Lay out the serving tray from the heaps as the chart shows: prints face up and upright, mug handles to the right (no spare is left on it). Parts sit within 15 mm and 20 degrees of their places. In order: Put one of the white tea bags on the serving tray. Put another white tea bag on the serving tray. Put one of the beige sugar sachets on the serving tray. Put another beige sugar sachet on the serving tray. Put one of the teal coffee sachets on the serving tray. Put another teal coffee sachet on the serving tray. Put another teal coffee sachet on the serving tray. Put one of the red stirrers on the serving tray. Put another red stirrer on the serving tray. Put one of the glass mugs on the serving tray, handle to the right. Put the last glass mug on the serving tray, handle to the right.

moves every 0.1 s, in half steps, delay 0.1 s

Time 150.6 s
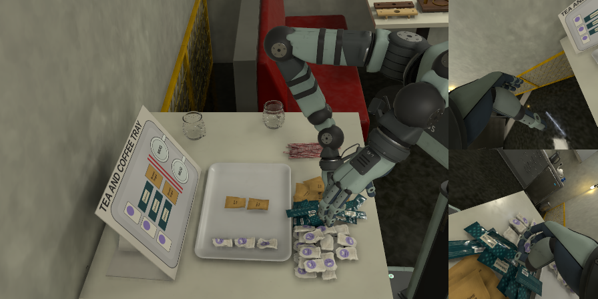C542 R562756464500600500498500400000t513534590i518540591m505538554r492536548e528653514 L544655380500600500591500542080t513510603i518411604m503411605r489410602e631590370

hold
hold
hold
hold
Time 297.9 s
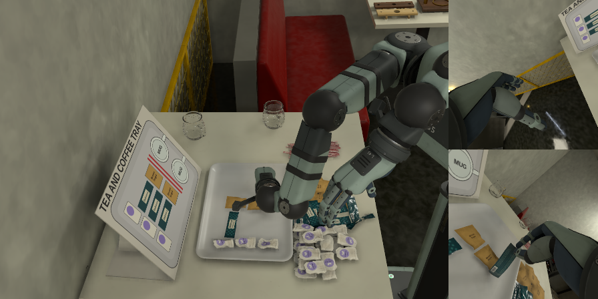C542 R511743474499593538499462593000t511532603i514545604m505538553r491536547e545657447 L544655379500600500591500542080t513510603i518411604m503411605r489410602e631590370

hold
hold
hold
hold
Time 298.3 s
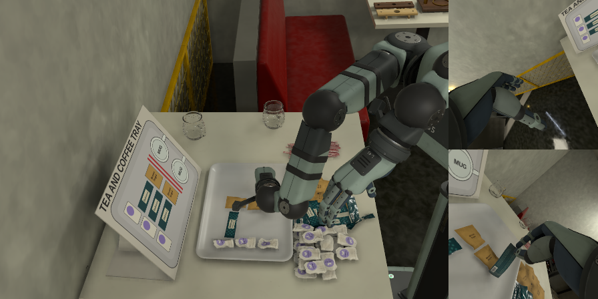C542 R511743474499593538499462593000t511532603i514545604m505538553r491536547e545657447 L544655379500600500591500542080t513510603i518411604m503411605r489410602e631590370

hold
hold
hold
hold
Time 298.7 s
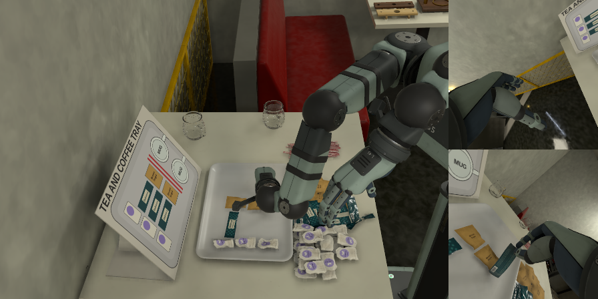C542 R511743474499593538499462593000t511532603i514545604m505538553r491536547e545657447 L544655379500600500591500542080t513510603i518411604m503411605r489410602e631590370

hold
hold
hold
hold
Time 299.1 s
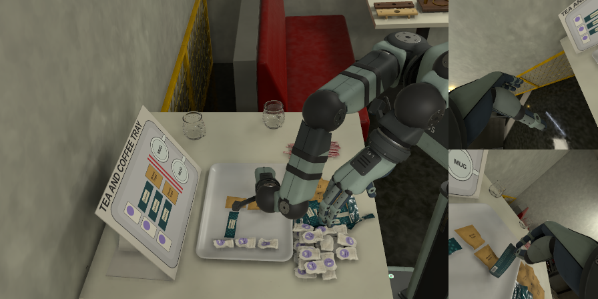C542 R511743474499593538499462593000t511532603i514545604m505538553r491536547e545657447 L544655379500600500591500542080t513510603i518411604m503411605r489410602e631590370

hold
hold
hold
hold
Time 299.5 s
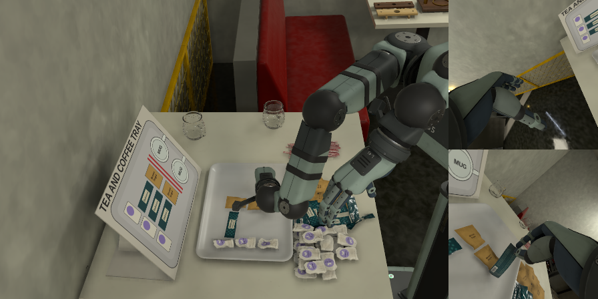C542 R511743474499593538499462593000t511532603i514545604m505538553r491536547e545657447 L544655379500600500591500542080t513510603i518411604m503411605r489410602e631590370

hold
hold
hold
hold
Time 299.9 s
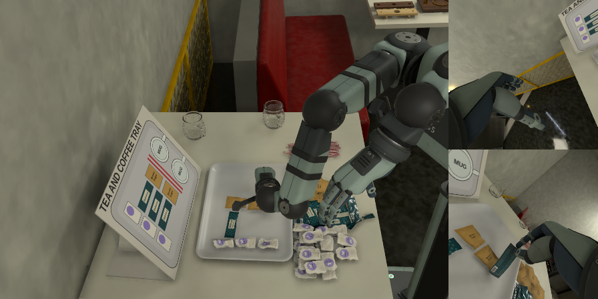C542 R511743474499593538499462593000t511532603i514545604m505538553r491536547e545657447 L544655379500600500591500542080t513510603i518411604m503411605r489410602e631590370

hold
hold
hold
R491500503
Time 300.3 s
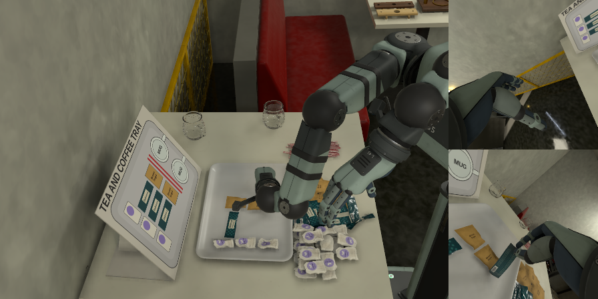C542 R511743474499593538499462593000t511532603i514545604m505538553r491536547e545657447 L544655379500600500591500542080t513510603i518411604m503411605r489410602e631590370

R482502501
R477504499
R477506499
R487508498
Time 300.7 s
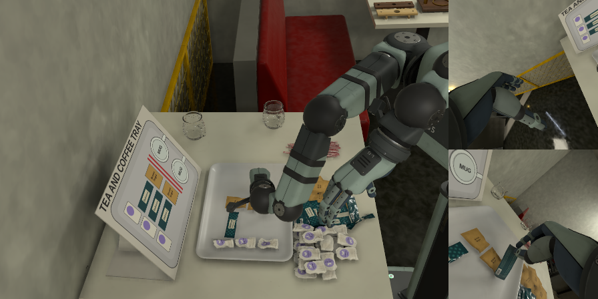C542 R507744474499593538499462593000t511532603i514545604m505538553r491536547e546660446 L544655379500600500591500542080t513510603i518411604m503411605r489410602e631590370

R496508496
R500504486497500500500
R502502476
R504504472496498501500e519514482
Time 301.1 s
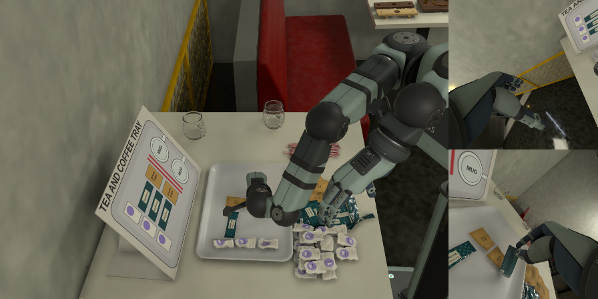C542 R505745471500593537499463593000t510532603i514545604m505538553r491536547e547664445 L544655379500600500591500542080t513510603i518411604m503411605r489410602e631590370

R506506472494498500500e517502486
R508506476492498500500
R508510476490498501500
R509512478489498500500
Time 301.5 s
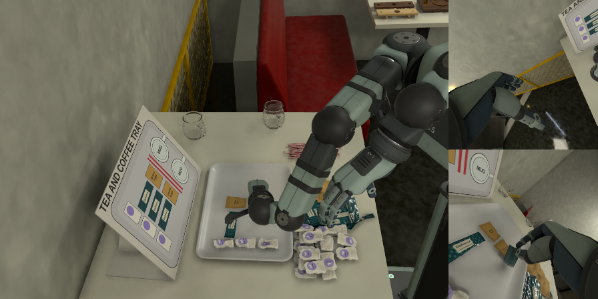C542 R506747464499595532497468595000t510532603i514545604m505538553r491536547e550665443 L545655379500600500591500542080t513510603i518411604m503411605r489410602e631590370

R510516479489498500500
R509516480489498500500
R512518480489498500500
R512518483489498500500
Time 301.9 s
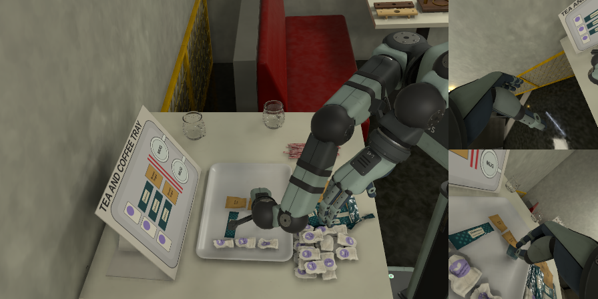C542 R507751459499597524496476597000t510532603i514545604m505538553r491536547e550664443 L544655379500600500591500542080t513510603i518411604m503411605r489410602e631590370

R510522485487498498500
R509524486487498498500
R510524488489496500500
R509524489490498498500
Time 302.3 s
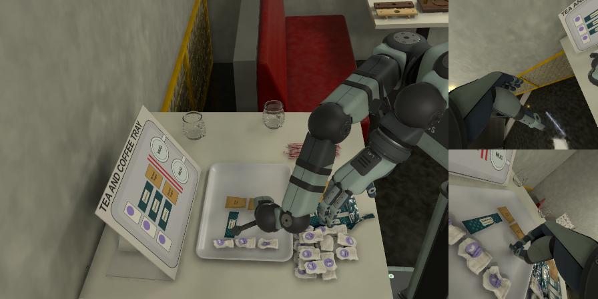C542 R509756454499599516494484599000t510532603i514545604m505538553r491536547e548664444 L544655379500600500591500542080t513510603i518411604m503411605r489410602e631590370

R504526490490498498500
R503526492489498500500
R504522493490498501500
R504512499
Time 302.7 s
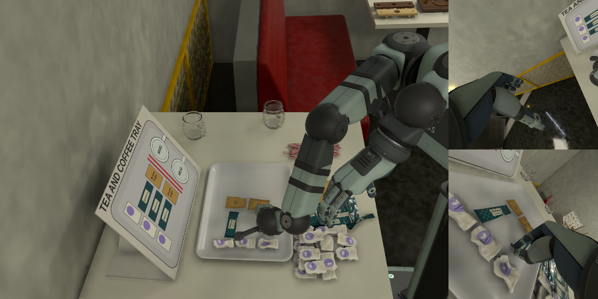C542 R510762452499600508492492599000t511532603i514545604m505538553r491536547e547665446 L545655379500600500591500542080t513510603i518411604m503411605r489410602e631590370

hold
hold
R501498501
hold
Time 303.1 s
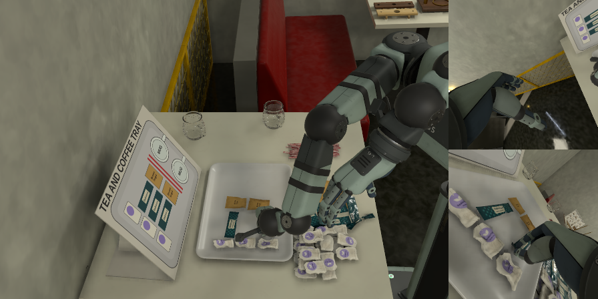C542 R510763451499600507492493599000t510532603i514545604m505538553r491536547e547666446 L545655379500600500591500542080t513510603i518411604m503411605r489410602e631590370

hold
hold
hold
hold
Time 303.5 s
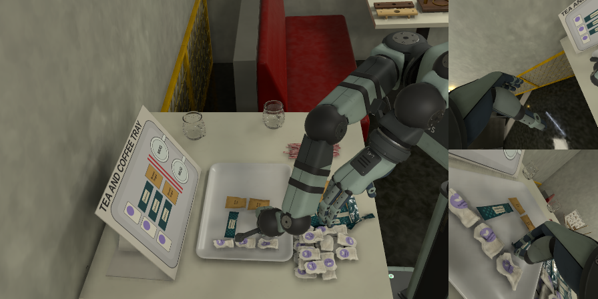C542 R510763451499600507492493599000t510532603i514545604m505538553r491536547e547666446 L544655379500600500591500542080t513510603i518411604m503411605r489410602e631590370

hold
hold
hold
hold
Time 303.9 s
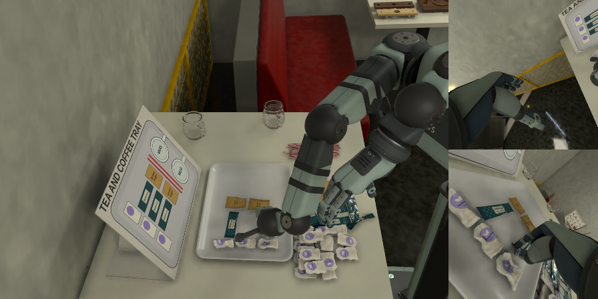C542 R510763451499600507492493599000t510532603i514545604m505538553r491536547e547666446 L544655379500600500591500542080t513510603i518411604m503411605r489410602e631590370

hold
hold
hold
hold
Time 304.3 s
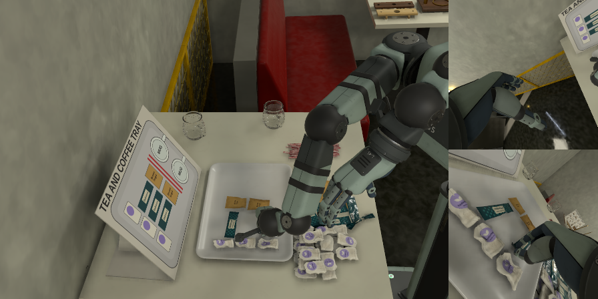C542 R510763451499600507492493599000t510532603i514545604m505538553r491536547e547666446 L544655379500600500591500542080t513510603i518411604m503411605r489410602e631590370

hold
hold
hold
hold
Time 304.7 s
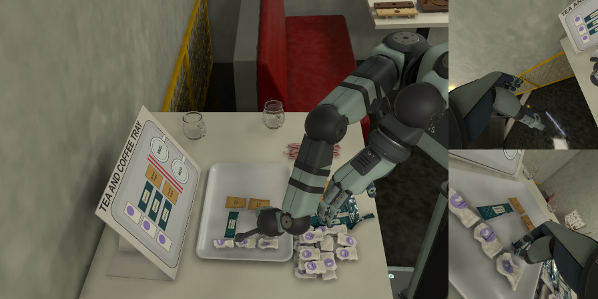C542 R510763451499600507492493599000t510532603i514545604m505538553r491536547e547666446 L544655379500600500591500542080t513510603i518411604m503411605r489410602e631590370

hold
hold
hold
hold
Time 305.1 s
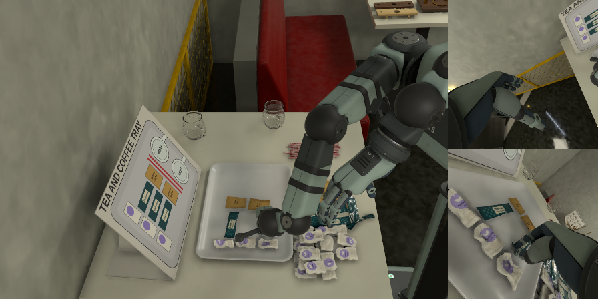C542 R510763451499600507492493599000t510532603i514545604m505538553r491536547e547666446 L544655379500600500591500542080t513510603i518411604m503411605r489410602e631590370

hold
hold
hold
hold
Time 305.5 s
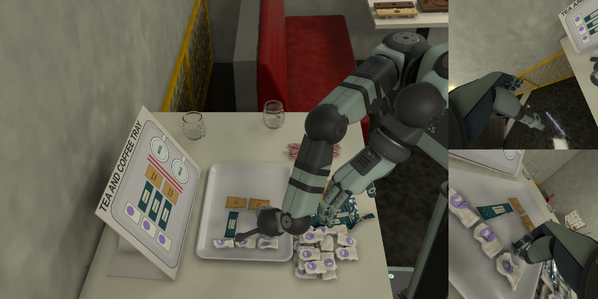C542 R510763451499600507492493599000t510532603i514545604m505538553r491536547e547666446 L544655379500600500591500542080t513510603i518411604m503411605r489410602e631590370

R496498501500494500500
R492496500500486500500
R490496501500480500500
R490498504500480500500
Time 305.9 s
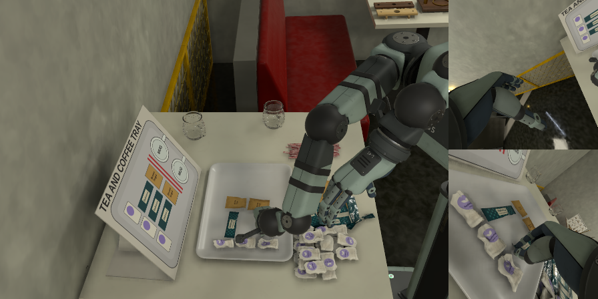C542 R509763451499600507485493599000t511532603i514545604m505538553r491536547e547665446 L544655379500600500591500542080t513510603i518411604m503411605r489410602e631590370

R491502505500484500500
R496504504500490500500
R500504503
hold
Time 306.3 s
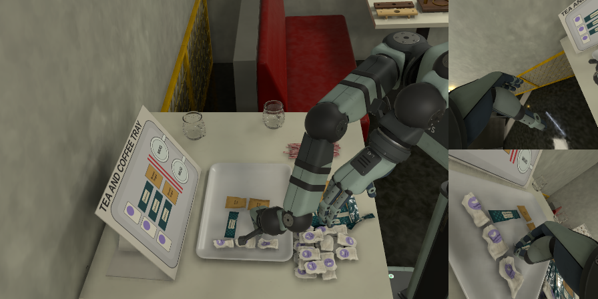C542 R507764451498600507475492596000t511532603i514545604m505538553r491536547e547664446 L544655379500600500591500542080t513510603i518411604m503411605r489410602e631590370

hold
hold
hold
hold
